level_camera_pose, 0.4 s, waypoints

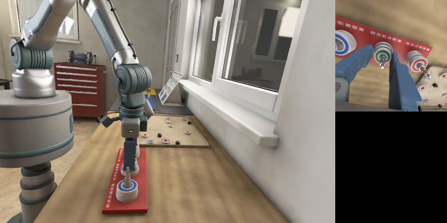R -90 302 510, -1 99 11, -13 -11 99, 44. Base. Camera 1156, 2 27 96, 100 -9 0
R477575378499599511487489599044 B500500500

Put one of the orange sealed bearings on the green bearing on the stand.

R477560380499599511487489599044 B500499500
